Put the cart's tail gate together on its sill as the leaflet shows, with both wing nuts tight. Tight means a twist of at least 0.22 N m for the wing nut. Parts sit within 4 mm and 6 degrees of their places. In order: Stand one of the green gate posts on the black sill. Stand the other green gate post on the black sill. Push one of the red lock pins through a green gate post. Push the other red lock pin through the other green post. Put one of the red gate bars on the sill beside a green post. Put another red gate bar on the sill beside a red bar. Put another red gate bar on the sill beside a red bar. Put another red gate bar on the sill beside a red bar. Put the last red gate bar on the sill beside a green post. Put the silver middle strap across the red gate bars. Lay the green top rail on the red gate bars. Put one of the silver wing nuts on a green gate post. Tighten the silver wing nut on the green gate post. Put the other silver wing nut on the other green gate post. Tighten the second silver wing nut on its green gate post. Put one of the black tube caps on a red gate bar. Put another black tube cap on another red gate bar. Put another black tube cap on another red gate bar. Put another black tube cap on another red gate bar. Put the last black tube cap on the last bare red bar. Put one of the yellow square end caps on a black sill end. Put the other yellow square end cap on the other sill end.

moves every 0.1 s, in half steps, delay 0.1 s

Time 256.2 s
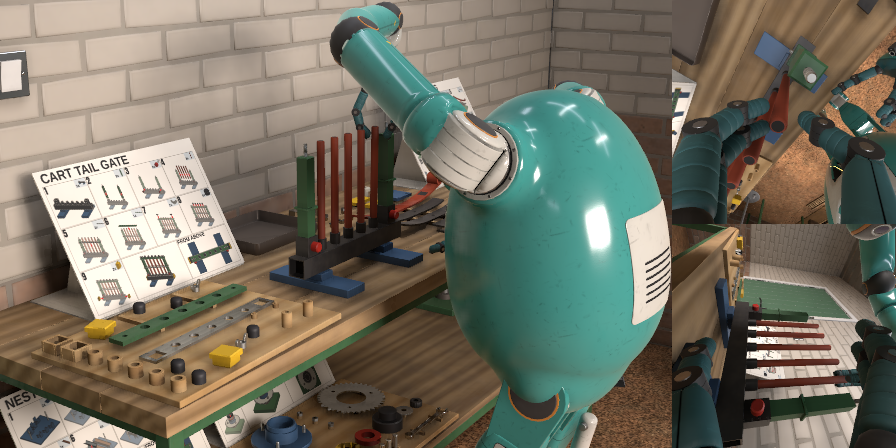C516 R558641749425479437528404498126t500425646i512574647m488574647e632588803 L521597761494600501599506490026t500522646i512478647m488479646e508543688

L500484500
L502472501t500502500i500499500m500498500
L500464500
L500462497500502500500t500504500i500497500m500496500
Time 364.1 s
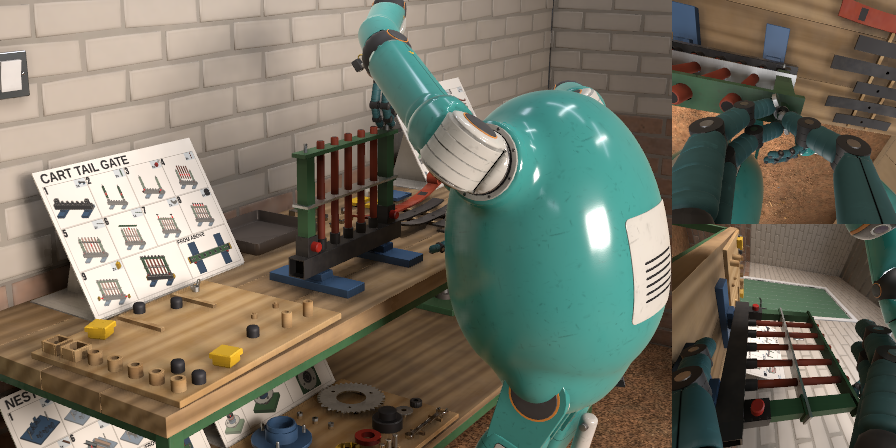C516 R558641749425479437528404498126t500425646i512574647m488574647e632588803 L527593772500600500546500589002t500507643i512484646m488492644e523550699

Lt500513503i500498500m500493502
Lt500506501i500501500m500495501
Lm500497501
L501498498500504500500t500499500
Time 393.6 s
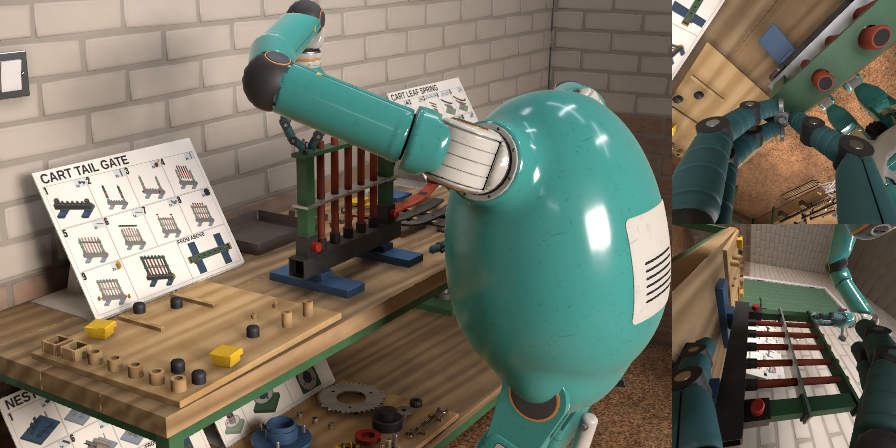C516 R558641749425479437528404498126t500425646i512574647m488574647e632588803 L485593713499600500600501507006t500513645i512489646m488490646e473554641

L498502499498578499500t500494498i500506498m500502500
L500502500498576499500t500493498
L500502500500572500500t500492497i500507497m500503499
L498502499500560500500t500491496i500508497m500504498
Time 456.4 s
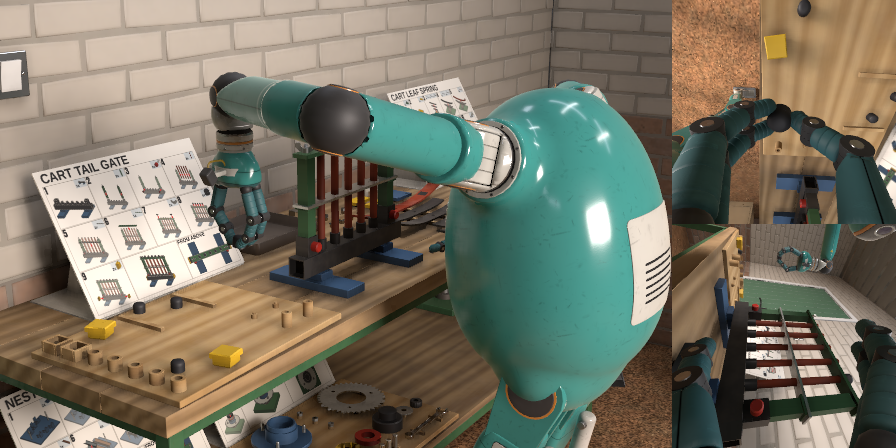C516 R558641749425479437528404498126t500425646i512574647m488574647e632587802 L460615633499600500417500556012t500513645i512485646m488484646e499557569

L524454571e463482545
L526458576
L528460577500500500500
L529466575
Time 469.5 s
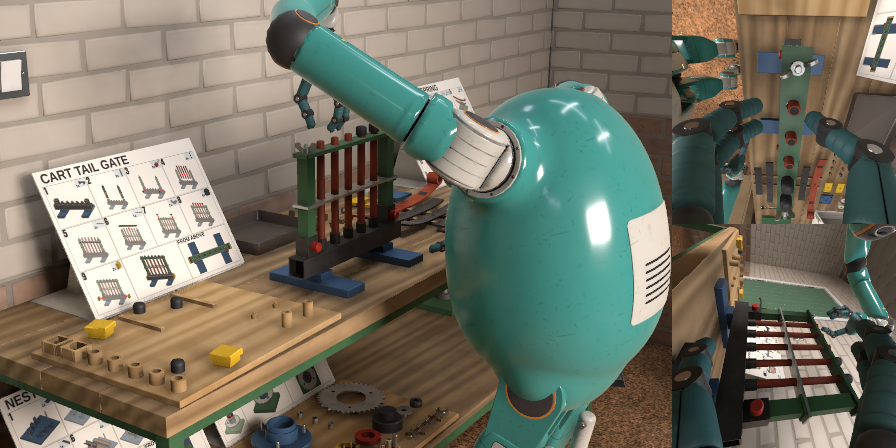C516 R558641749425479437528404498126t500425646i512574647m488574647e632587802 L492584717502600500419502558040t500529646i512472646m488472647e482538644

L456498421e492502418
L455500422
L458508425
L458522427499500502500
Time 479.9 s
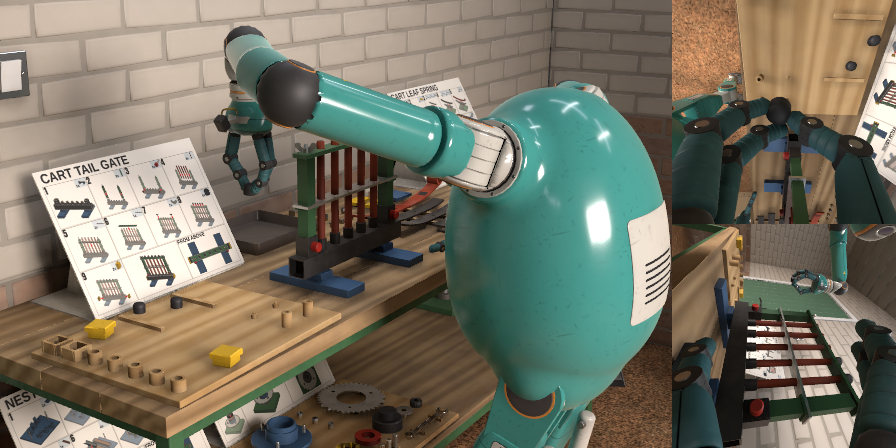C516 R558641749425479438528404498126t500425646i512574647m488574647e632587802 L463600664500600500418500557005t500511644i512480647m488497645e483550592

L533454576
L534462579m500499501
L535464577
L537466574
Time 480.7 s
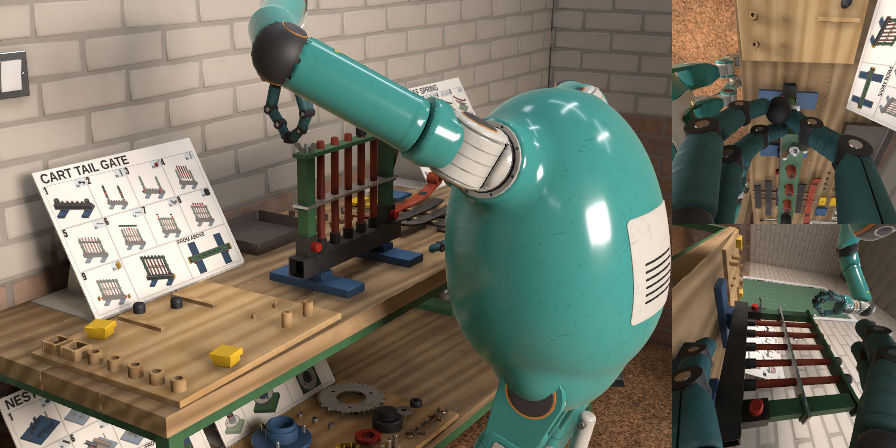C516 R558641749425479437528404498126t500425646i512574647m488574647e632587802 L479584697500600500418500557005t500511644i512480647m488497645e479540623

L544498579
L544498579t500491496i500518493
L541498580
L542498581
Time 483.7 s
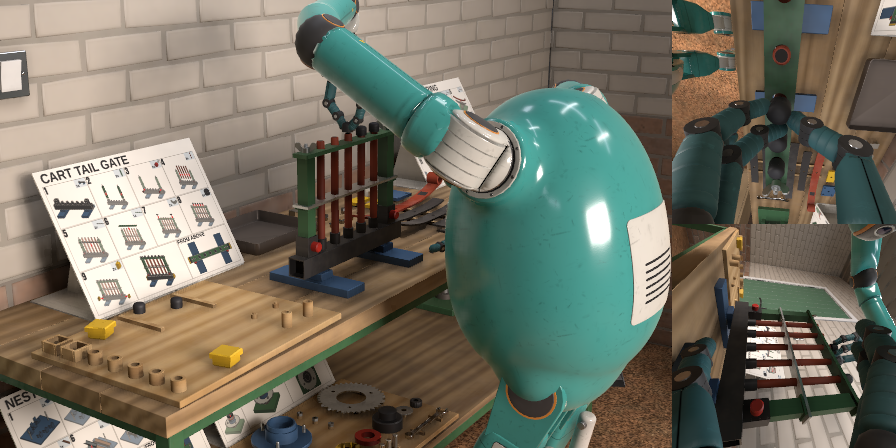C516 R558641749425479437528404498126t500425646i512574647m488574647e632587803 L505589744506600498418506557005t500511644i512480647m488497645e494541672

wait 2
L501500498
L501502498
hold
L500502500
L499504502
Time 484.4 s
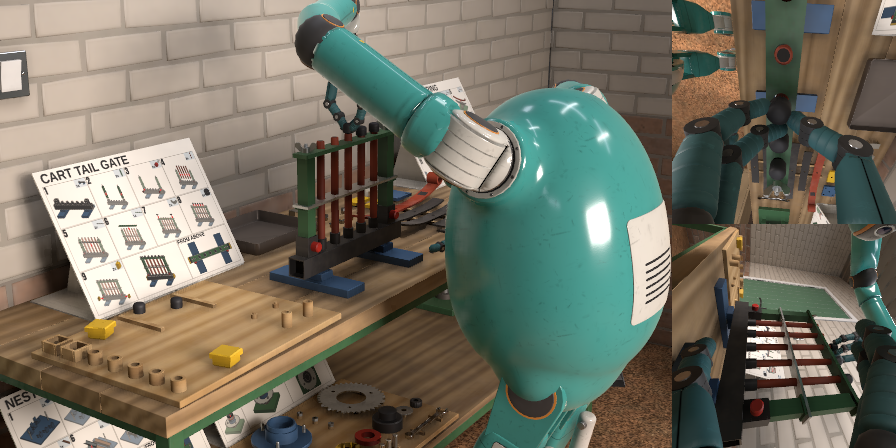C516 R558641749425479437528404498126t500425646i512574647m488574647e632587802 L505589744505600498418505557005t500511644i512480647m488497645e494541671

L499504502
L500504500
L500506500
L500506500
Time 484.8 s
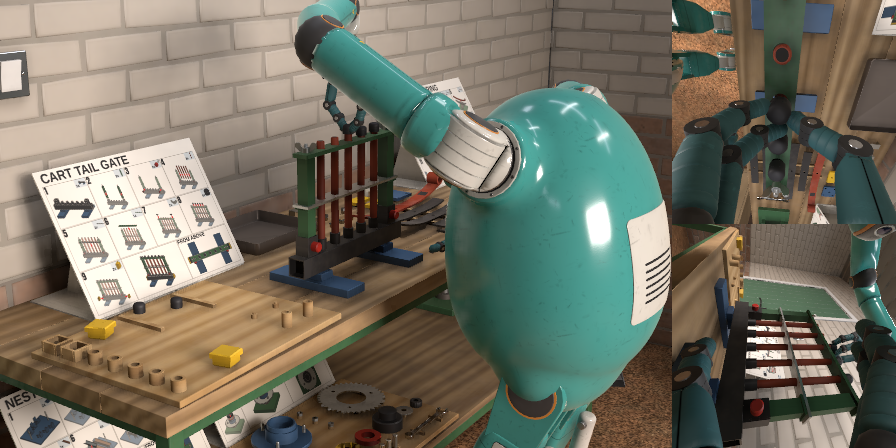C516 R558641749425479437528404498126t500425646i512574647m488574647e632587803 L505590744505600498418505557005t500511644i512480647m488497645e493542672

L502504501
L503502500
hold
hold
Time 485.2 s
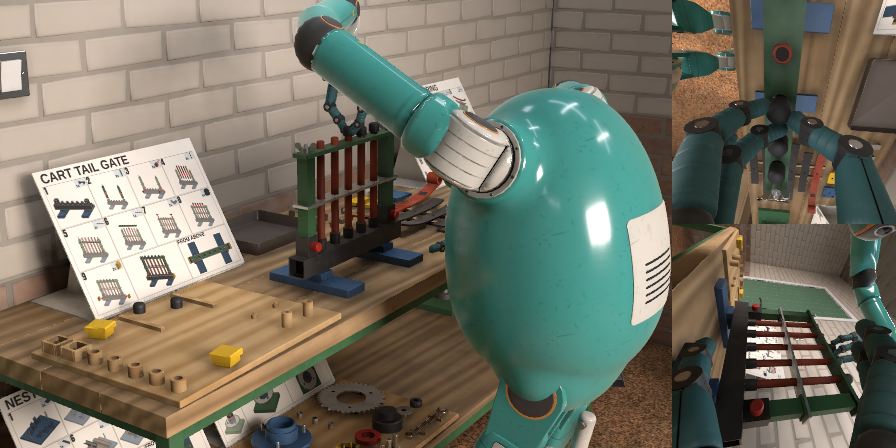C516 R558641749425479437528404498126t500425646i512574647m488574647e632587803 L506591744505600498418505557005t500511644i512480647m488497645e493542672

hold
L499502502
hold
L499504502
L500504500
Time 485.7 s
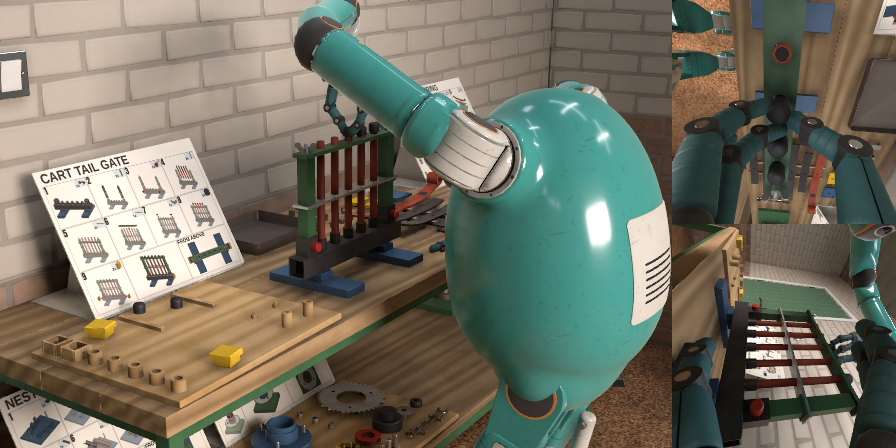C516 R558641749425479437528404498126t500425646i512574647m488574647e632587803 L505591744506600498418506557005t500511644i512480647m488497645e493542672

L500504500
L500504500
L500504500
L500504500
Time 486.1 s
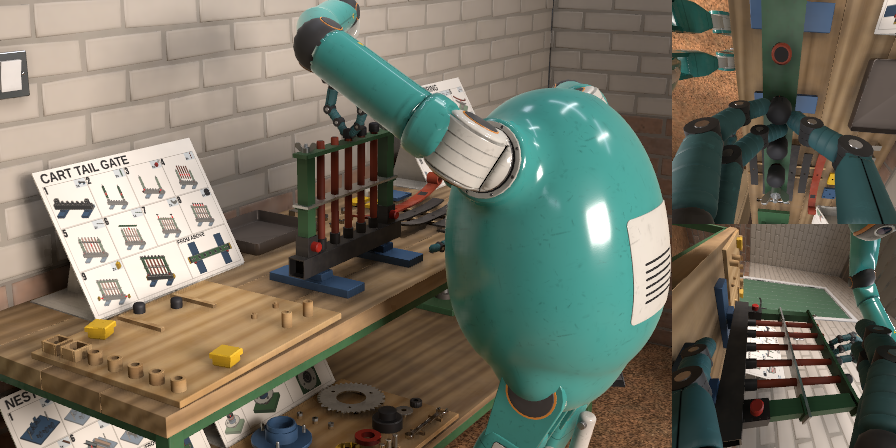C516 R558641749425479437528404498126t500425646i512574647m488574647e632587803 L505592744505600498418505557005t500511644i512480647m488497645e493543672

L500506500
L500506500i500519492
L500506500t500489495i500520492m500499501
L500508500t500487494i500521491m500501500
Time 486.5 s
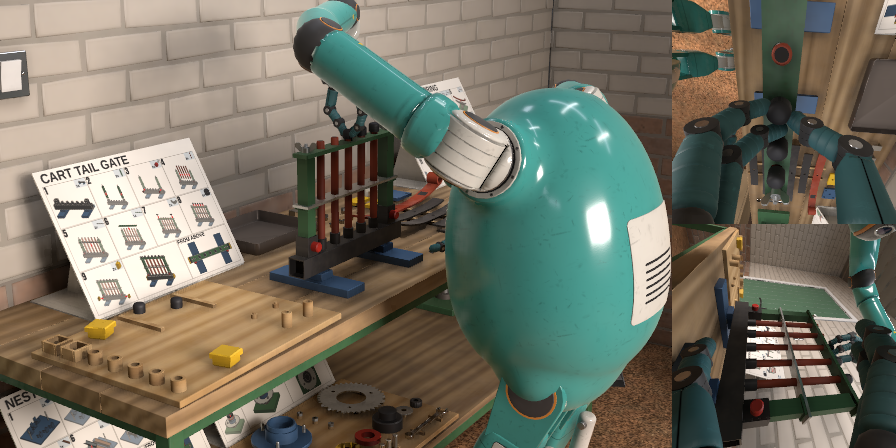C516 R558641749425479437528404498126t500425646i512574647m488574647e632587802 L505593744505600498418505557005t500511644i512480646m488497645e493543672

Lt500486493i500522491
L500510500
L498512499
hold
L500512500
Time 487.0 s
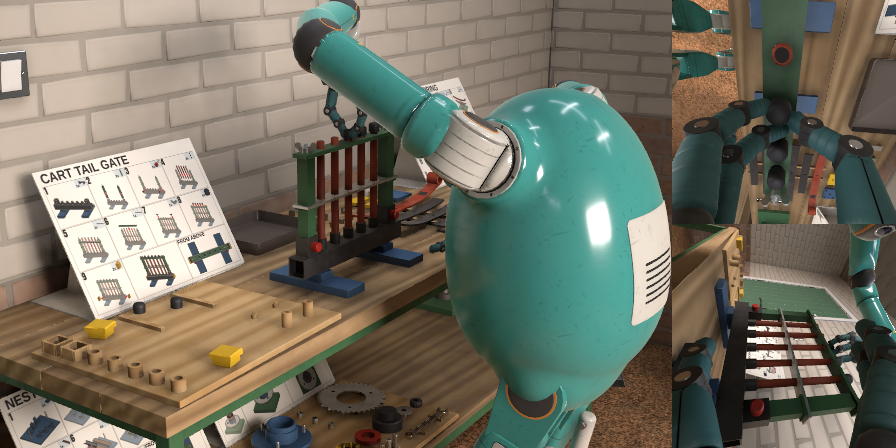C516 R558641749425479437528404498126t500425646i512574647m488574647e632587802 L506593744506600499418505557004t500510644i512480646m488498645e493543671

hold
L500512500
hold
Lt500487494i500523490m500499500
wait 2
L498506499
L497500500t500491496i500518494
L499500502t500497499i500506498
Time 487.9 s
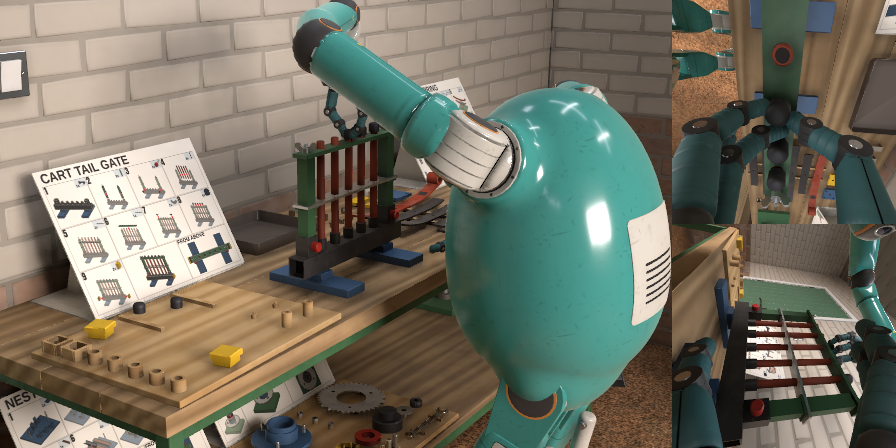C516 R558641749425479437528404498126t500425646i512574647m488574647e632587803 L506593744506600498418505557004t500510643i512480646m488498644e492543671

Lt500501500i500499500m500499500
Lt500502500i500498500m500498500
Lt500503500i500498500m500496500
Lt500504500i500497500m500495501
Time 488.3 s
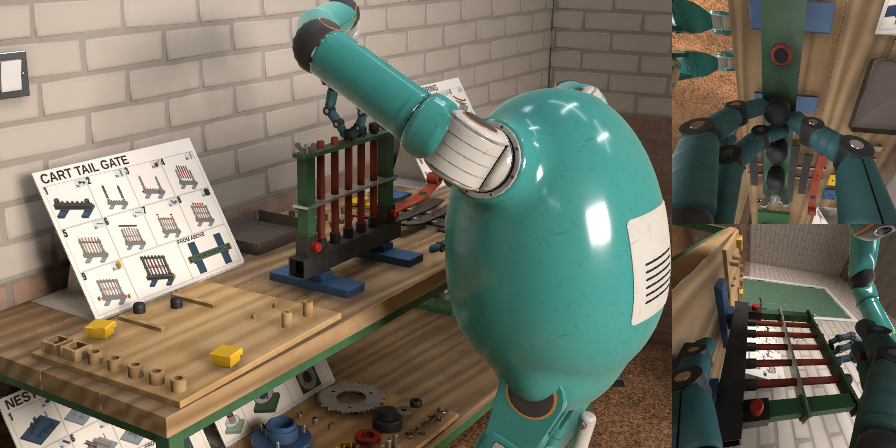C516 R558641749425479437528404498126t500425646i512574647m488574647e632587803 L505593744505600498418505557007t500511644i512477646m488498644e493543672

Lt500511501i500491500m500479502
Li500492500m500480502
Lt500509501i500496500m500485501
Li500502500m500493501
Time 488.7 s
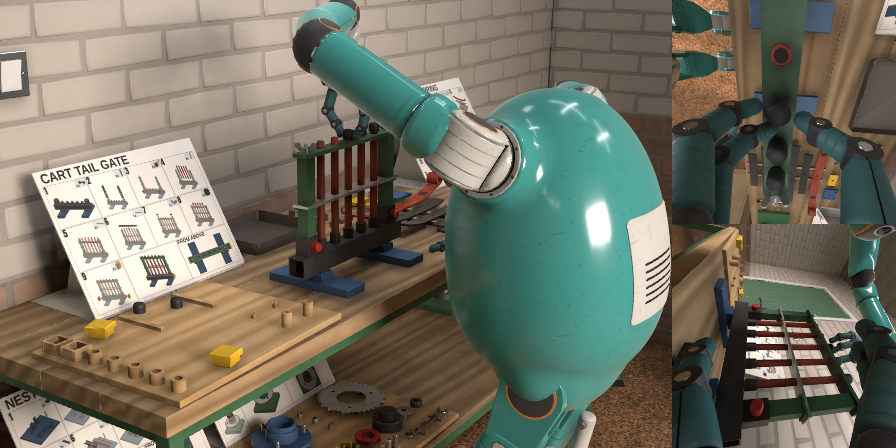C516 R558641749425479437528404498126t500425646i512574647m488574647e632587803 L505593744505600498418505557026t500520645i512470646m488483646e493543672

L500500500t500506500i500501500m500494500
L500492500i500502500
L500484500t500504500m500496500
hold
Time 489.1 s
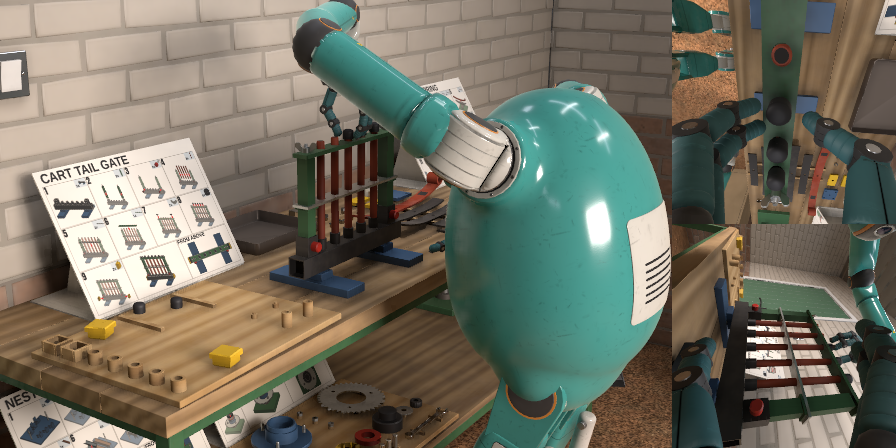C516 R558641749425479437528404498126t500425646i512574647m488574647e632587803 L505593744505600498418505557037t500527645i512471646m488474646e493543672

L500498500
hold
hold
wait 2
L500496500
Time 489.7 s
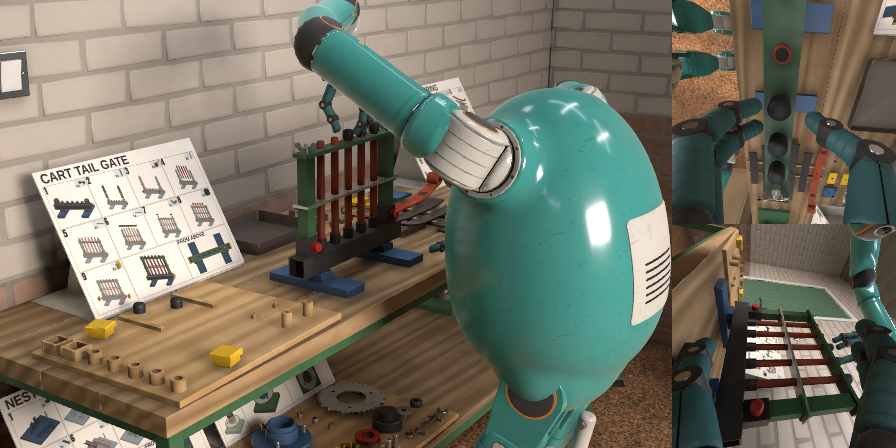C516 R558641749425479437528404498126t500425646i512574647m488574647e632587802 L505591744505600498418505557040t500529645i512472646m488472646e493542672

L500490500
L500480500
L498472499
L490472490
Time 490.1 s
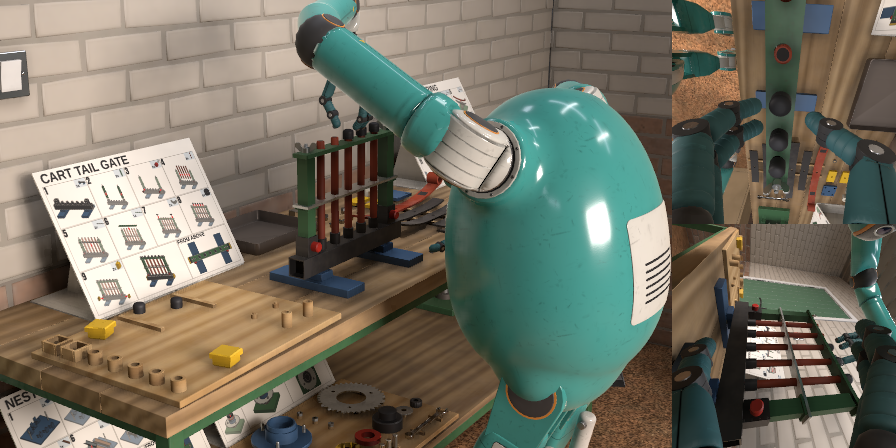C516 R558641749425479437528404498126t500425646i512574647m488574647e632587802 L505588744506600498418506557040t500529645i512472646m488472646e494541672

L478476477
L462484458
L447492444500500503500
L438498434
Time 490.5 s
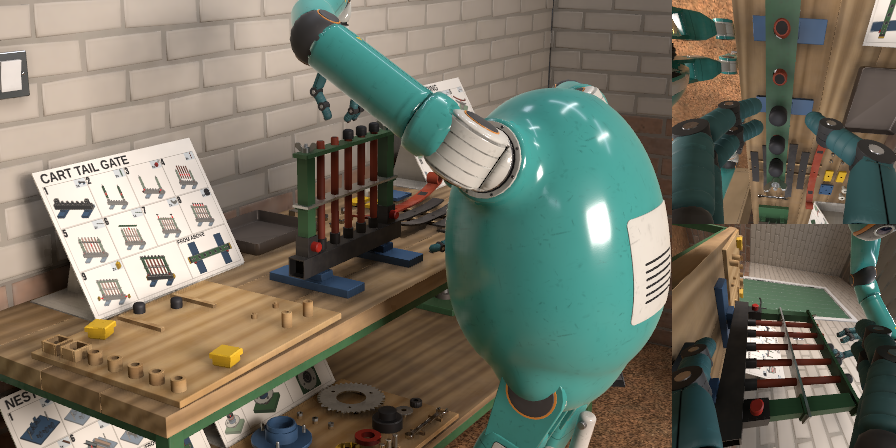C516 R558641749425479437528404498126t500425646i512574647m488574647e632587802 L499583738505600498418505557040t500529645i512472646m488472646e492539667

L436502433500500503500
L436502430
L436502430500500503500
L434502429e480500430
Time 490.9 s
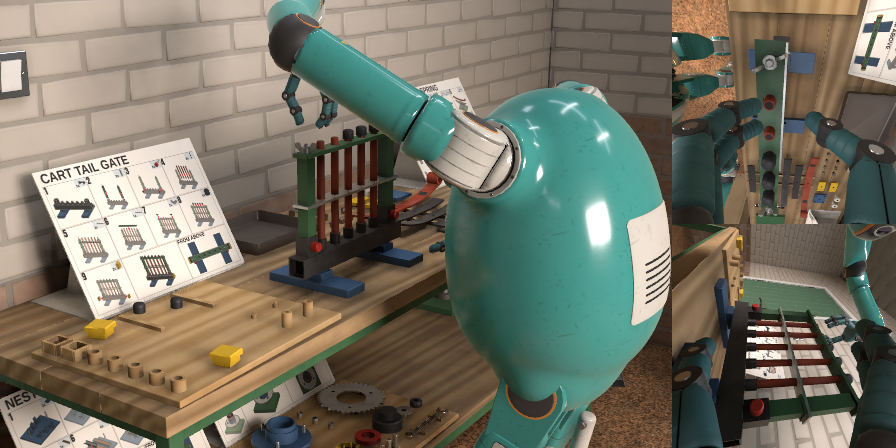C516 R558641749425479437528404498126t500425646i512574647m488574647e632587803 L485583722503600499418503557040t500529645i512472646m488472646e484540652

L434502429500500503500
L434502429
L435508431499502502500
L437518441500502503500
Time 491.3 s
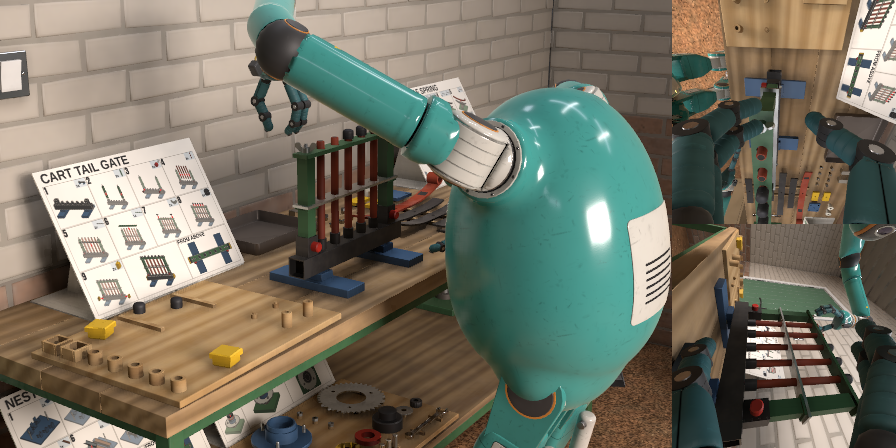C516 R558641749425479437528404498126t500425646i512574647m488574647e632587802 L471584707501600500418501558040t500529645i512472646m488472646e479541636

L440534454
L444554465
L444568470
L446574474
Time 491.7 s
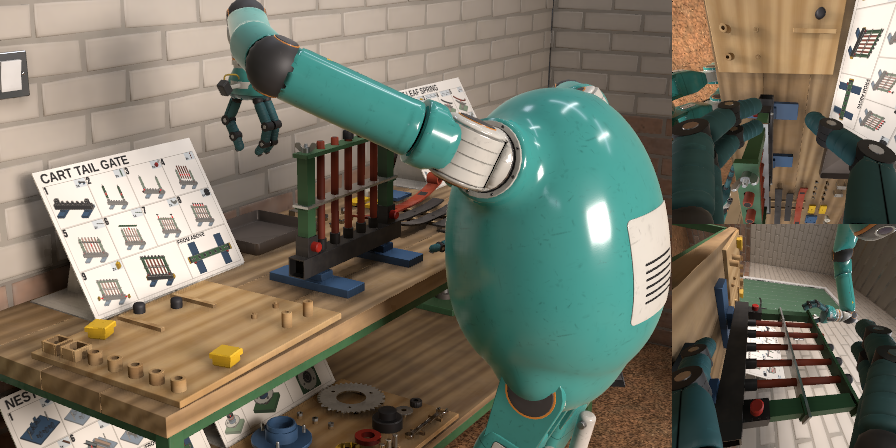C516 R558641749425479437528404498126t500425646i512574647m488574647e632587802 L458593697500600500419500558040t500529645i512472646m488472646e476546626

L446574474
L447574473
L447574473
L447572473
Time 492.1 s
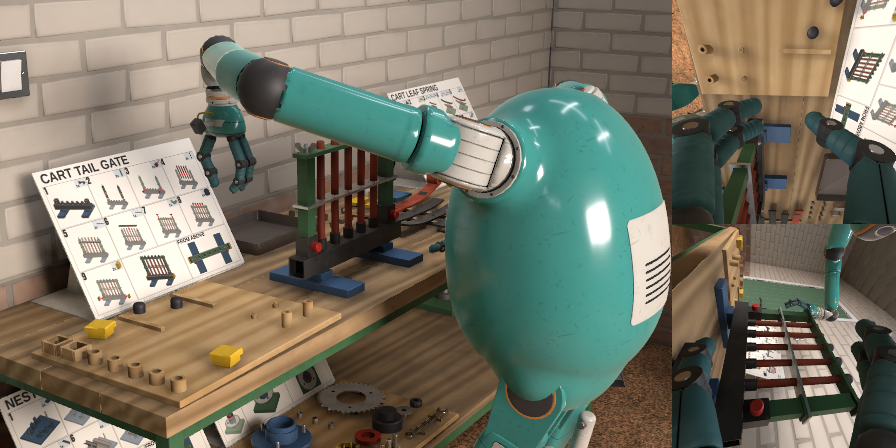C516 R558641749425479437528404498126t500425646i512574647m488574647e632587802 L446609691501600500419500558040t500529645i512472646m488472646e473554622

L446572474e492526494
L446572474
L448572476
L455570479
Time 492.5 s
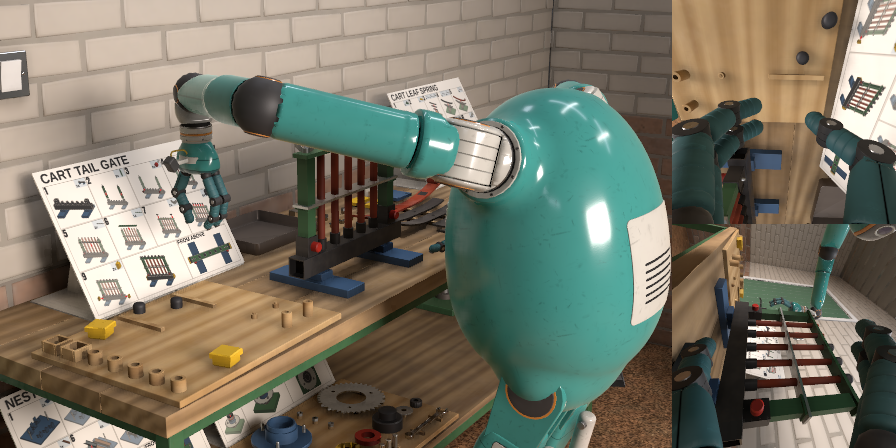C516 R558641749425479437528404498126t500425646i512574647m488574647e632587802 L435625685501600500419501558040t500529645i512472646m488472646e471561621

L464566484
L475558490
L483552496
L487548500
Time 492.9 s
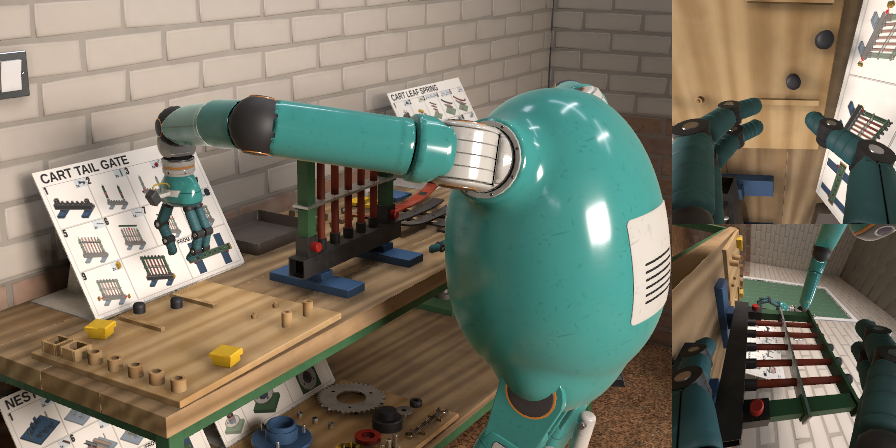C516 R558641749425479437528404498126t500425646i512574647m488574647e632587802 L427639682501600500419501558040t500529645i512472646m488472646e470568622

L490550500
L490546500
L488540498
L491530498
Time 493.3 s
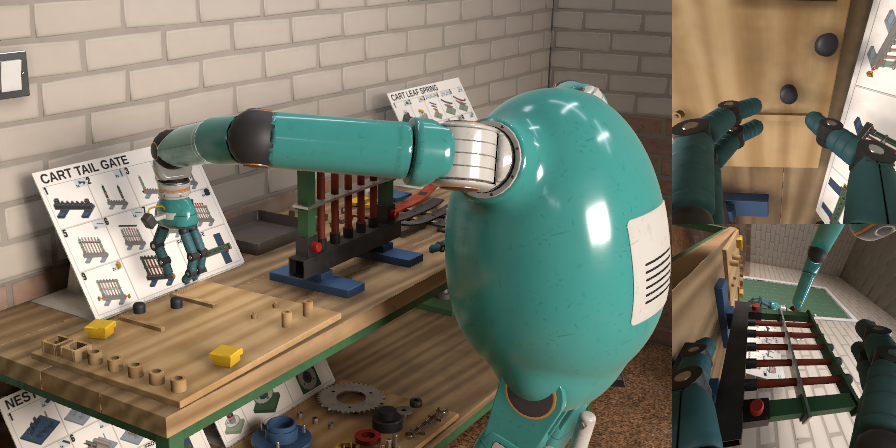C516 R558641749425479437528404498126t500425646i512574647m488574647e632587802 L425649682501600500419500558040t500529645i512472646m488472646e469574624

L494522498
L496510499
hold
L500500500
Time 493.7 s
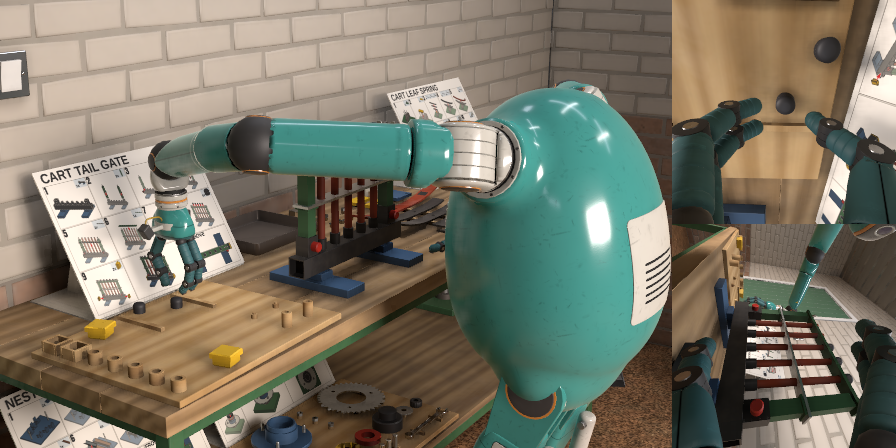C516 R558641749425479437528404498126t500425646i512574647m488574647e632587802 L424653682500600500419500558040t500529645i512472646m488472646e469577625

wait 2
L500502500t500497500i500503500m500502500
L497506500t500501500i500499500m500499500
L497508500t500496500i500503500m500503500
L499510502t500501500i500500501m500499500
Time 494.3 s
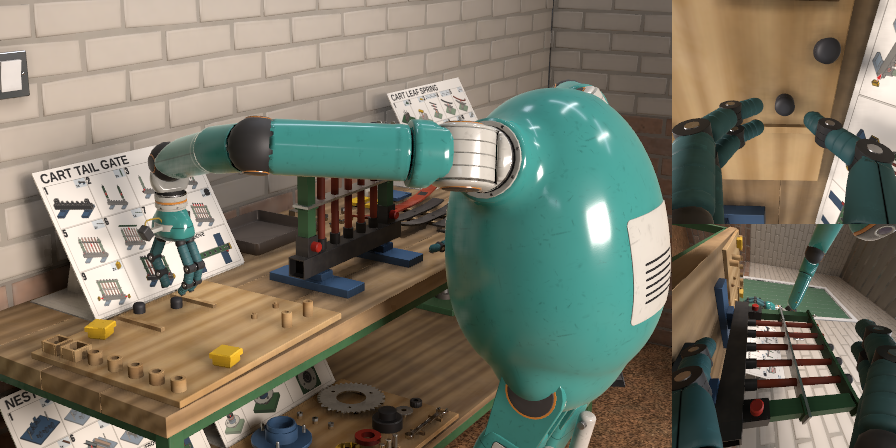C516 R558641749425479437528404498126t500425646i512574647m488574647e632587802 L423654682500600500419500558038t500528645i512472646m488473646e469577625

L499510502
L500512500i500499500m500499500
L498512499
L498512499i500500499
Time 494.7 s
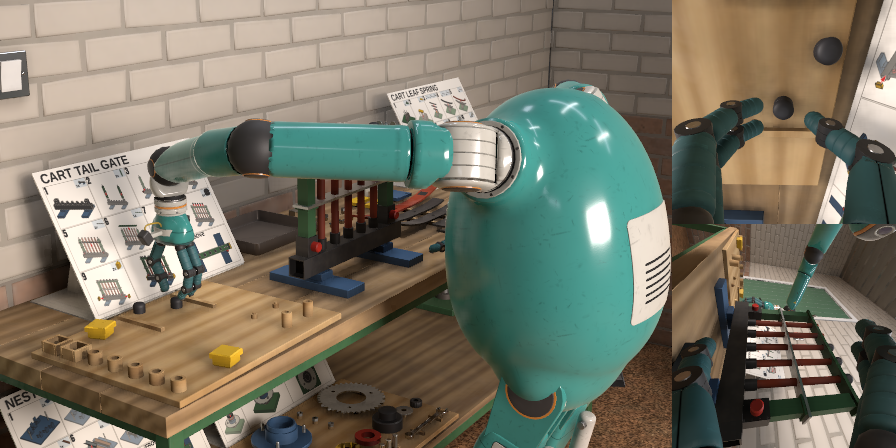C516 R558641749425479437528404498126t500425646i512574647m488574647e632587802 L423656682500600500419500558038t500528645i512473647m488473646e468578626

L498512499500498500500t500499501i500501500
L500512500m500501500
L499510502
L499508502t500499500
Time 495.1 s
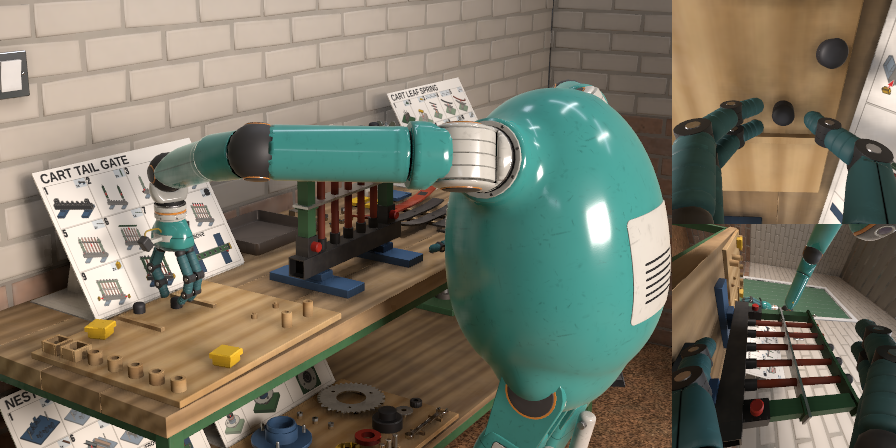C516 R558641749425479437528404498126t500425646i512574647m488574647e632587802 L423659682500600500418500557037t500528646i512473647m488473646e468580626

L499508502
L500508500
L503508500
L501506498
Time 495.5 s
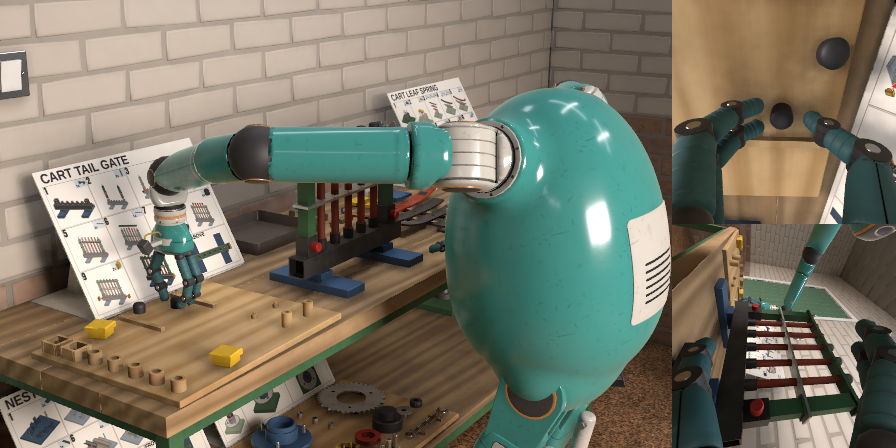C516 R558641749425479437528404498126t500425646i512574647m488574647e632587802 L423661682500600500418500557036t500527646i512474647m488473646e468581627

hold
L500502500
hold
hold
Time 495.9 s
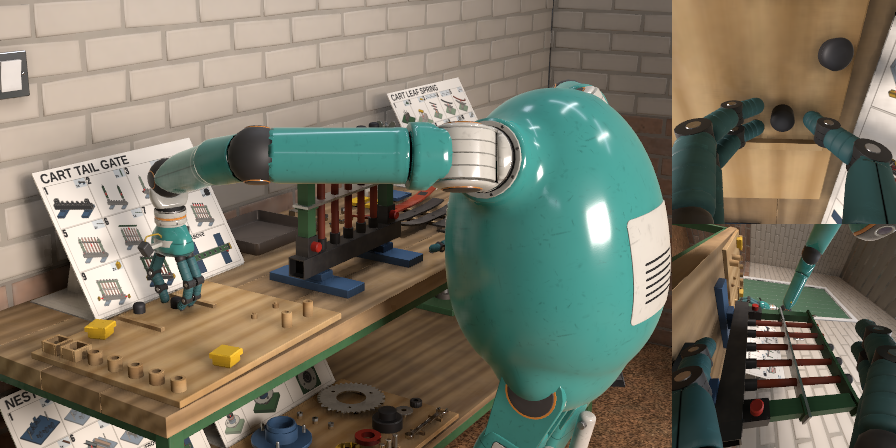C516 R558641749425479437528404498126t500425646i512574647m488574647e632587802 L423662682500600500418500557036t500527646i512474647m488473646e468581627

Lt500498500i500502500m500501500
Lt500494500i500505500m500504500
Li500505500
Lt500494500i500505500m500504500
Lt500494500i500505500m500504500
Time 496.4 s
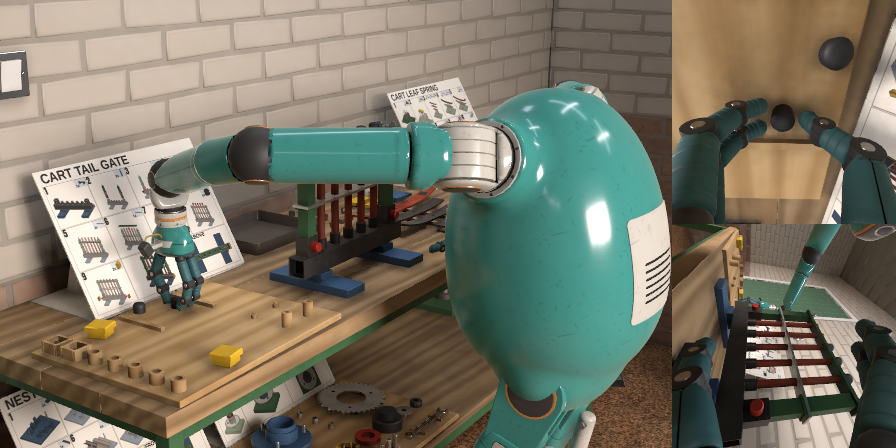C516 R558641749425479437528404498126t500425646i512574647m488574647e632587802 L423662682500600500418500557028t500522646i512478647m488477646e468581627

Lt500495500i500505500m500504501
Lt500495500i500505500m500504501
Lt500495500i500505500m500505500
Lt500495500i500505500m500506500
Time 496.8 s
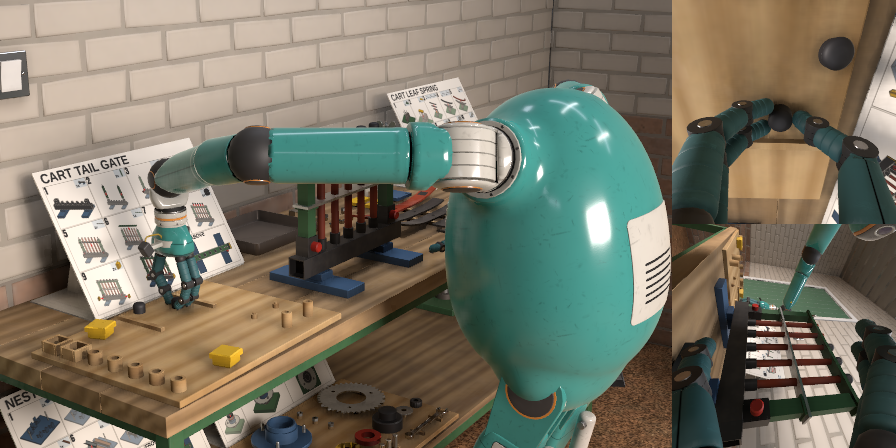C516 R558641749425479437528404498126t500425646i512574647m488574647e632587802 L423662682500600500418500557017t500516646i512483647m488481647e468581627

Lt500498499i500501499m500502499
Lt500491496i500506497m500507497
L500500500t500484492i500512495m500513495
Lt500480490i500514494m500516494
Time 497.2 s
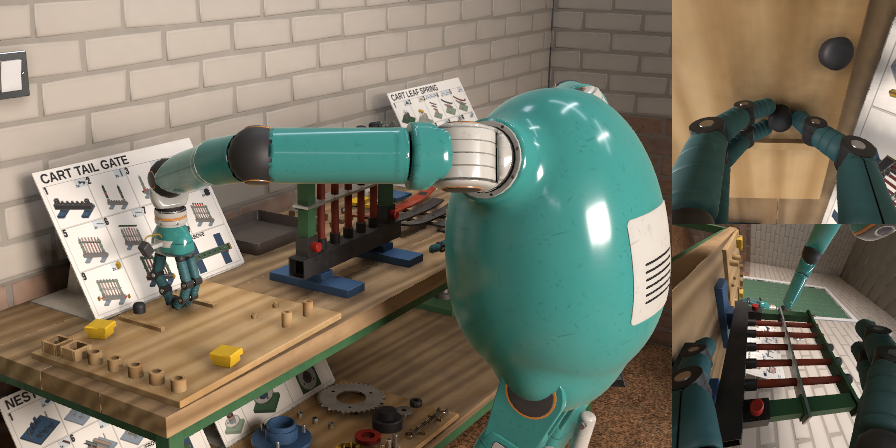C516 R558641749425479437528404498126t500425646i512574647m488574647e632587802 L423661682500600500418500557014t500515646i512485646m488482647e468581627

Lt500482491
Li500512496m500516494
hold
Lt500483492
